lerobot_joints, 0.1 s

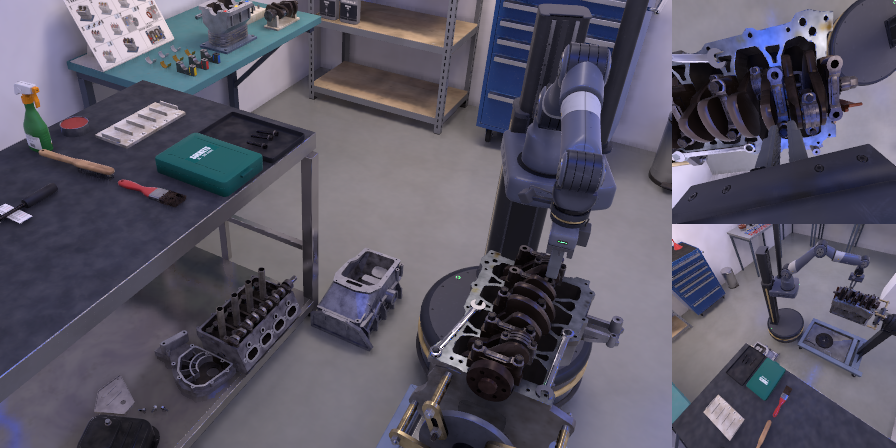R joints 7 56 38 0 86 -84, 674 -80 1032, 0 -1 -100, -97 22 0, 13. Torso joints 530. Base. Camera 1714 -376 1864, -80 -10 -60, -14 99 2
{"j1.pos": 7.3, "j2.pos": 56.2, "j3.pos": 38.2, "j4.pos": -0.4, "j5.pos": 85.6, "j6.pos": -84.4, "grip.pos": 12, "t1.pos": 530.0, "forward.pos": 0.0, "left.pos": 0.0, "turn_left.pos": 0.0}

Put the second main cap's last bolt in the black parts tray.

{"j1.pos": 7.3, "j2.pos": 55.9, "j3.pos": 37.9, "j4.pos": -0.1, "j5.pos": 85.7, "j6.pos": -110.9, "grip.pos": 0, "t1.pos": 530.2, "forward.pos": 0.0, "left.pos": 0.0, "turn_left.pos": 0.0}
